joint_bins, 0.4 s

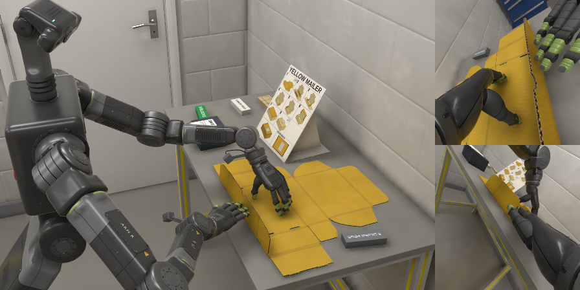R joints 40 51 -79 115 5 -30 53, 409 -92 810, 26 22 -94, 71 62 34, 29, tips 56 104 74, 27 143 97, 4 153 102, -18 143 100, -40 123 85. L joints 54 4 -44 51 59 -62 -41, 584 -7 818, 0 0 -100, -42 91 1, 96, tips 16 7 123, 21 -106 124, 4 -106 125, -13 -107 122, -28 -104 102. Torso joints 328. Base. Camera 80 -1186 1802, 24 82 -51, 95 -30 -3

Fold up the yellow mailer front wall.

128 128 128 128 128 128 128 79 128 128 128 128 128 128 128 128 128 128 131 123 128 128 128 128 127 128 125 128 130 126 255 128 131 128 128 128 128 128 127 128 128 128 128 128 128 128 128 128 128 128
